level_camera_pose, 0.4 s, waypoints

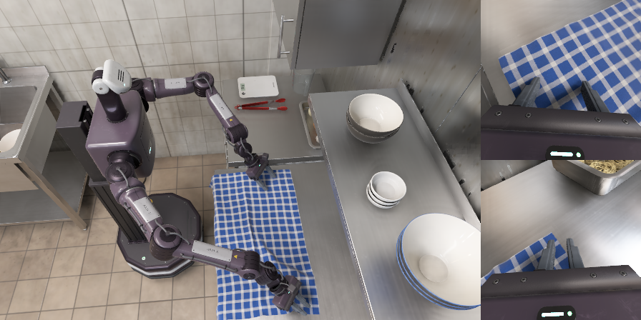R 210 1279 270, 68 60 -42, -52 0 -85, 19. L 113 1305 823, 57 74 -34, -51 0 -86, 70. Camera 2172, -1 81 59, 100 2 0
R553820318568560458448500415019 L528826456557574466449500414070

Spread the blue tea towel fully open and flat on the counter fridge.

R532812327558574466449500414050 L528827456557575466449500414070
